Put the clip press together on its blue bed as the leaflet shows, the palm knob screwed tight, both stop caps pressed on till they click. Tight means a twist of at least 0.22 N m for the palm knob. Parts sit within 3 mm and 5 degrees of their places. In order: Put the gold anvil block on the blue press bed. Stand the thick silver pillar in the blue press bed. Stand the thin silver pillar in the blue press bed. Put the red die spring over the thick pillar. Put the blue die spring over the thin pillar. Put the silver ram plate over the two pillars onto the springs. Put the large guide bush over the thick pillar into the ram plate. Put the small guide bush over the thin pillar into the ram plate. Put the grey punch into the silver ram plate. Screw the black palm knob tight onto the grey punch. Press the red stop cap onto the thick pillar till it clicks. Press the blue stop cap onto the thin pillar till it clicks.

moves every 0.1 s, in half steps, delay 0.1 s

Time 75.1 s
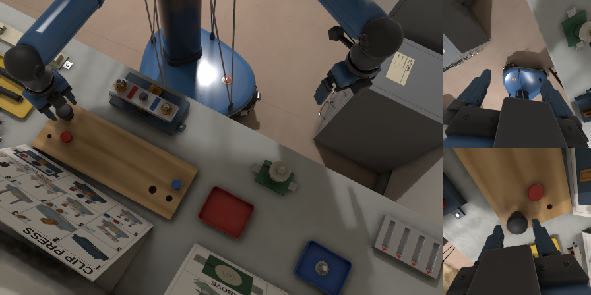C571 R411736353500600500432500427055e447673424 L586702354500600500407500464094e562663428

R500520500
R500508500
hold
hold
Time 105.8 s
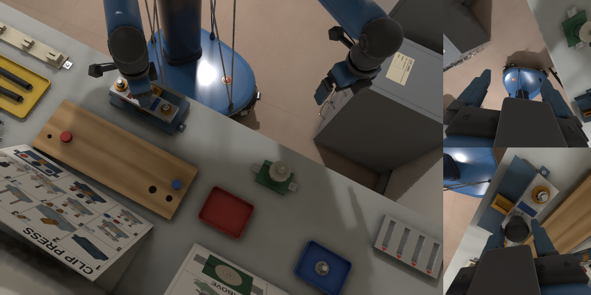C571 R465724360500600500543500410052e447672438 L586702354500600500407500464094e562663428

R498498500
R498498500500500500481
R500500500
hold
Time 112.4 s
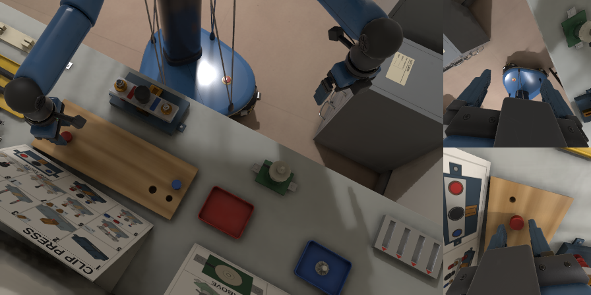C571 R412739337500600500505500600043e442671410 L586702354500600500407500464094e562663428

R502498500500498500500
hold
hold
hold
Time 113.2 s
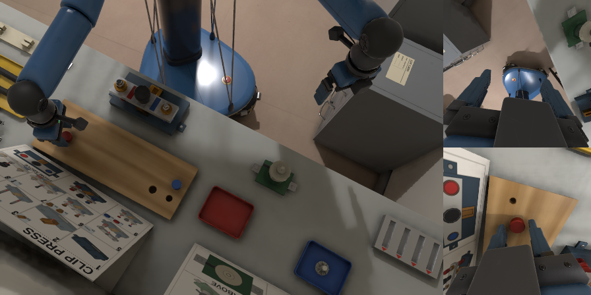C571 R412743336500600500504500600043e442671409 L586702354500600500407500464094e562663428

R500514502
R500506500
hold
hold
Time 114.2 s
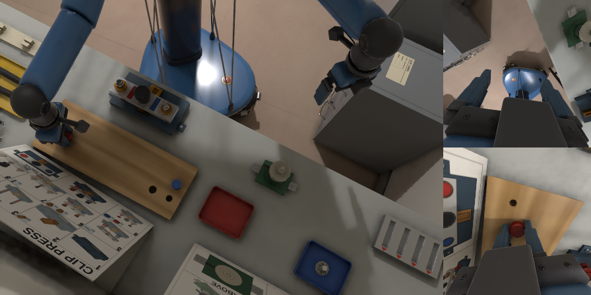C571 R412745336500600500504500600029e442671409 L586702354500600500407500464094e562663428

R516456514
R531450525
R549446543500500500500
R564444555
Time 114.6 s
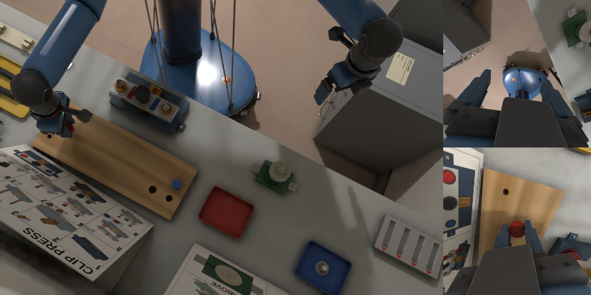C571 R419733342500600500504500600029e446672418 L586702354500600500407500464094e562663428

R571444561
R573446563
R573452563
R571460561
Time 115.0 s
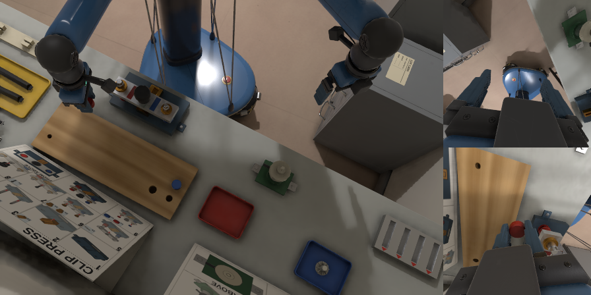C571 R435721356499600499504501600029e451673434 L586702354500600500407500464094e562663428

R567476559
R562488554
R546500537
R529508523
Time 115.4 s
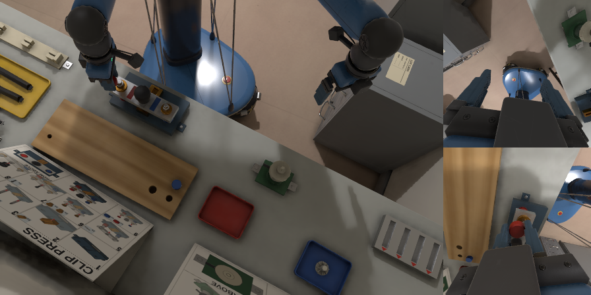C571 R448718367500600500504500600029e450671446 L586702354500600500407500464094e562663428

R513506511
hold
hold
hold
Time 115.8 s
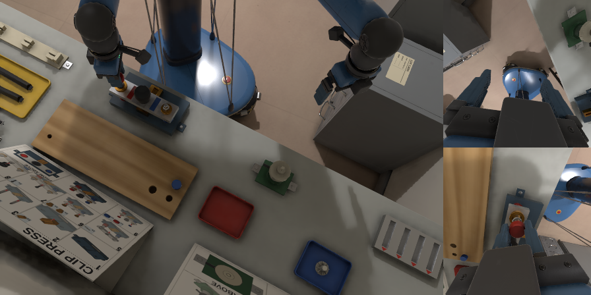C571 R449719368500600500504500600029e449671448 L586702354500600500407500464094e562663428

R500508500
R500516500
R500516500
R500516500
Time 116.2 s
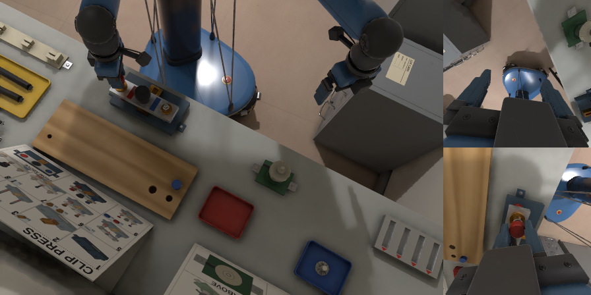C571 R449721368500600500504500600029e449671448 L586702354500600500407500464094e562663428

R500514500
R498512502
R498518502
R500516500
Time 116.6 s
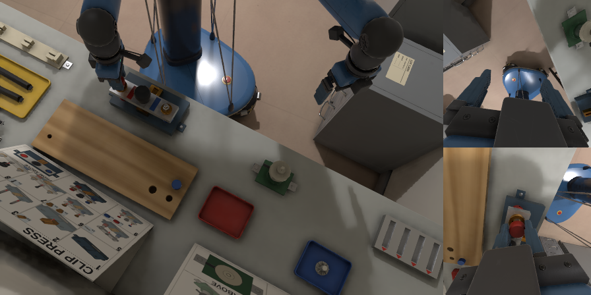C571 R449724368500600500504500600029e450671448 L586702354500600500407500464094e562663428

R500512500
hold
hold
hold
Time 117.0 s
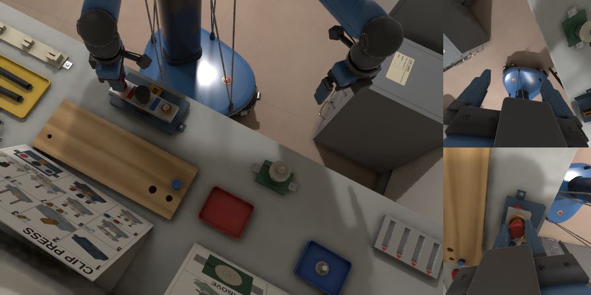C571 R449724368500600499504501600029e450671448 L586702354500600500407500464094e562663428

R500504500
R500498500
R500496500
hold
hold
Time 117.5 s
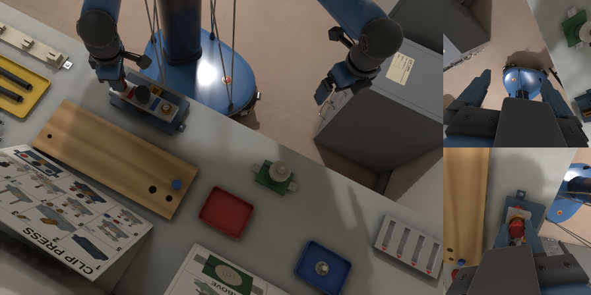C571 R449724368500600500504500600029e450671448 L586703354500600500407500464094e562663428

hold
R500500500
R500502500500500500515
R500500500500500500512
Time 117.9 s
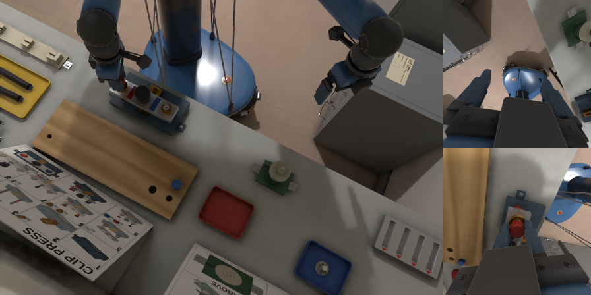C571 R449724368500600500504500600029e450671448 L586702354500600500407500464094e562663428

hold
hold
hold
hold
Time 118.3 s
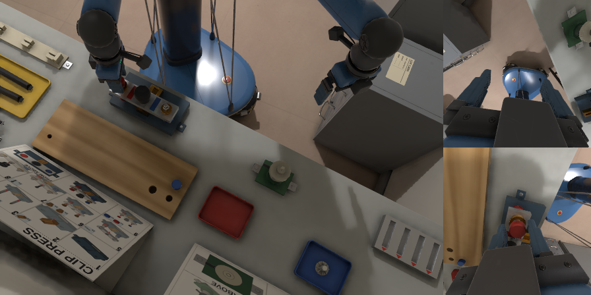C571 R449724368500600500504500600041e450671448 L586702354500600500407500464094e562663428

R500496500
R500482500
R504468496
R512466481
R522470463
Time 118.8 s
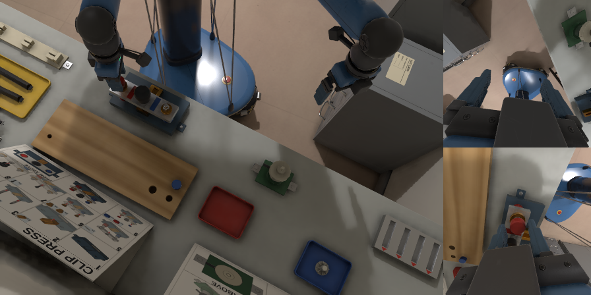C571 R450720368500600500504500600041e449671447 L586702354500600500407500464094e562663428

R534478442
R544486425500500500497
R549496414
R551508412
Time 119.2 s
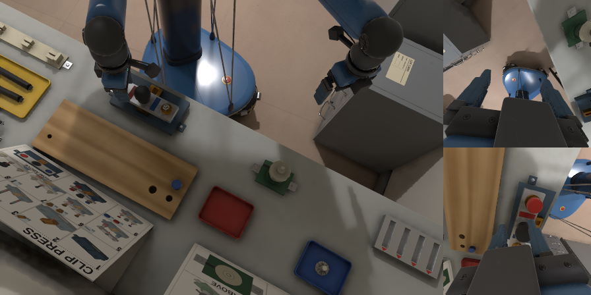C571 R457715356500600500504500600041e449673434 L586702354500600500407500464094e562663428

R553520414
R553528414
R551536414
R551542414
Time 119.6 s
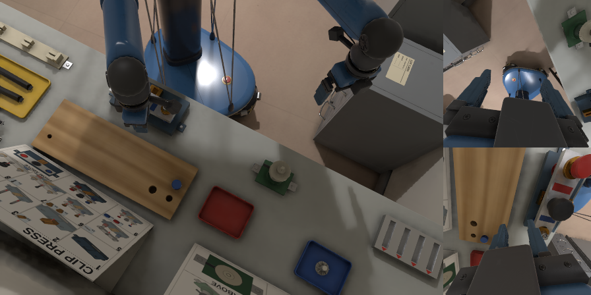C571 R469719336500600500504500600038e452672414 L586702354500600500407500464094e562663428

R551546414
R551546414
R548546418
R542544427
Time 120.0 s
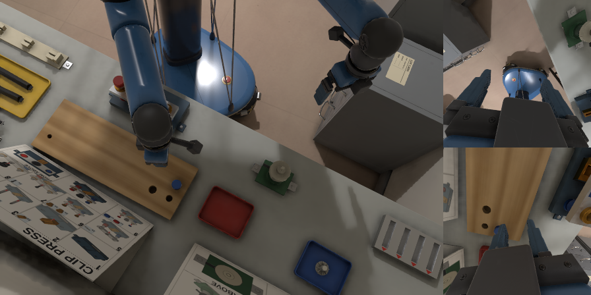C571 R482730315500600501504499600038e461663389 L586702354500600500407500464094e562663428

R531540448
R519532468
R509518487
hold
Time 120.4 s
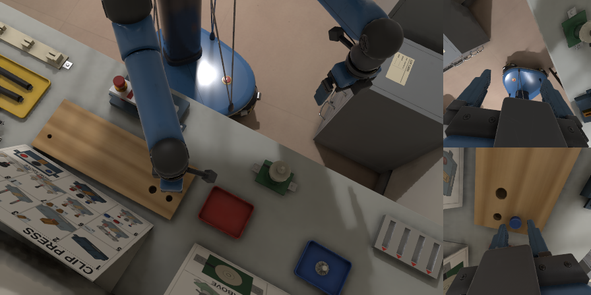C571 R488738305500600500504500600038e465656378 L586703354500600500407500464094e562663428

R498500500
hold
R500502500
R500514500
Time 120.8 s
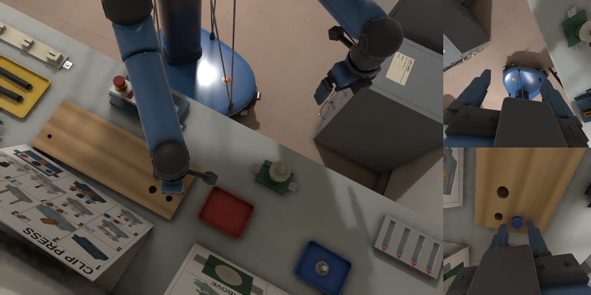C571 R488739305500600500504500600038e465656377 L586702354500600500407500464094e562663428

R500524500
R500526500
R500522500500500500478
R500514500
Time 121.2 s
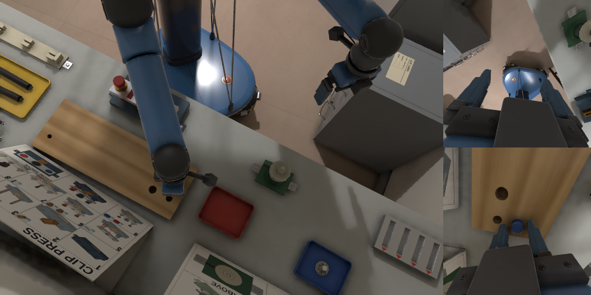C571 R488743304500600500504500600038e466654375 L586702354500600500407500464094e562663428

R500506500
hold
hold
R498500502
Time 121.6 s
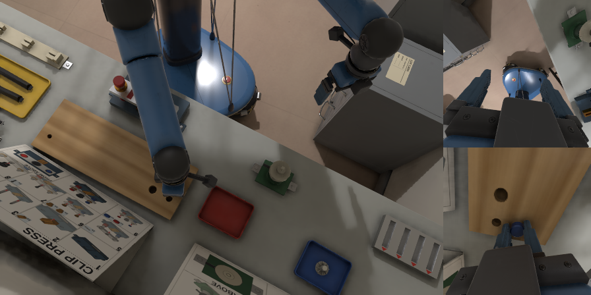C571 R488745304500600500504500600025e466653374 L586702354500600500407500464094e562663428

hold
hold
hold
R500484502
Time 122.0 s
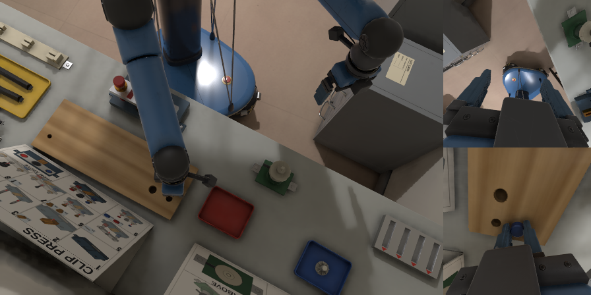C571 R488745304500600500504500600025e466653374 L586702354500600500407500464094e562663428

R500468504
R498458520
R494452541
R489448564
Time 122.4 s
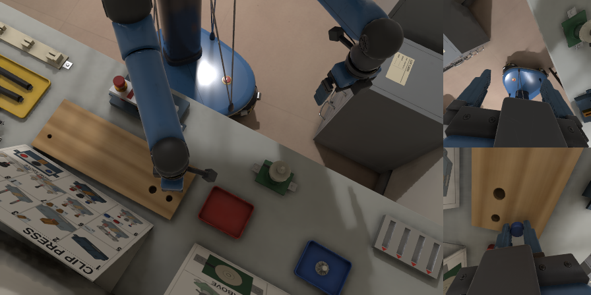C571 R487738307500600499504501600025e465658380 L586703354500600500407500464094e562663428

R486444580
R485446588
R486448592
R486452594
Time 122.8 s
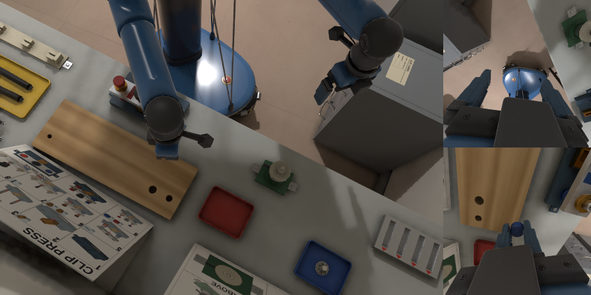C571 R485726325500600499504501600025e459668399 L586702354500600500407500464094e562663428

R486460594
R485474588
R487486582
R491498561
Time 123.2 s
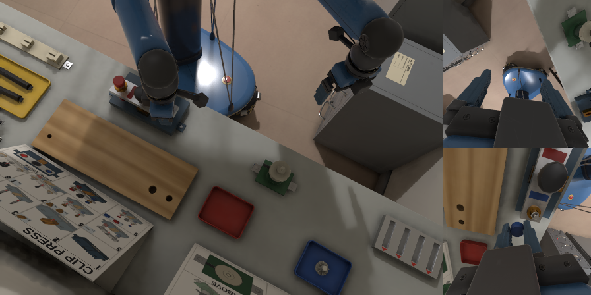C571 R481718345500600499504501600025e454672417 L586702354500600500407500464094e562663428

R494508537
R498508516
hold
R500500500
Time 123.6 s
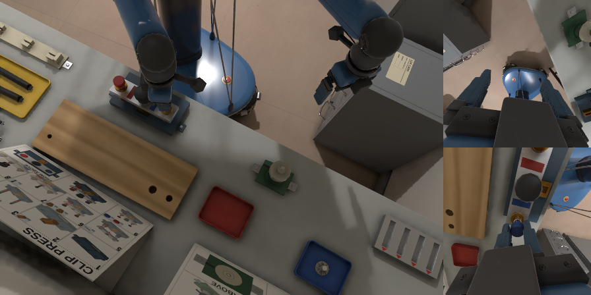C571 R480719352500600500504500600025e451673425 L586702354500600500407500464094e562663428

hold
hold
R500506500
R500514500
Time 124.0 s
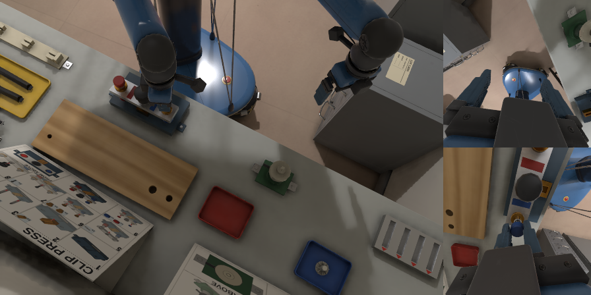C571 R480719352500600500504500600025e451673425 L586702354500600500407500464094e562663428

R500516500
R500514500
R500512500
R500512502
